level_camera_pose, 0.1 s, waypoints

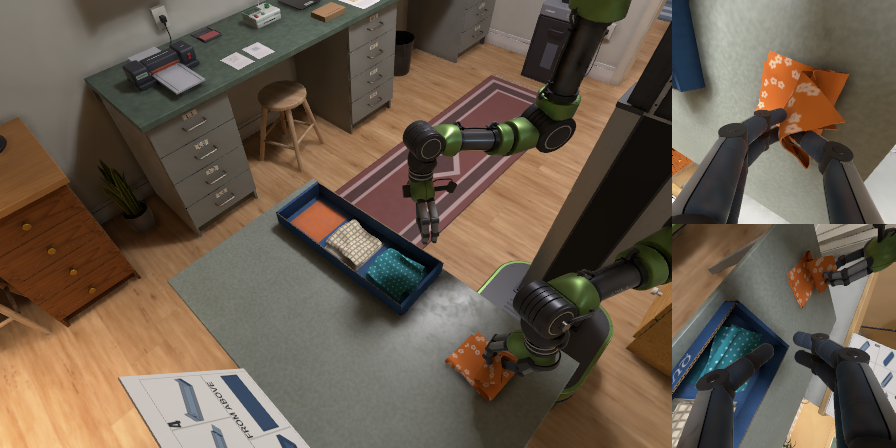R 173 796 613, 8 67 -74, 7 -74 -66, 22, tips 0 -20 145, 12 18 147, -12 19 146. L 287 870 332, -32 92 22, 69 39 -62, 0, tips 0 7 147, 12 -5 148, -12 -6 148. Base. Camera 950, -5 77 64, 100 7 0
R543699403508567426507426434022t500500500i500500500m500500500 L572718333468592522569539438000t500500500i500500500m500500500 B500500500

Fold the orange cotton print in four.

R543699403508567426508426433022 L568723337481598508573520434000t500488495i500510496m500509496
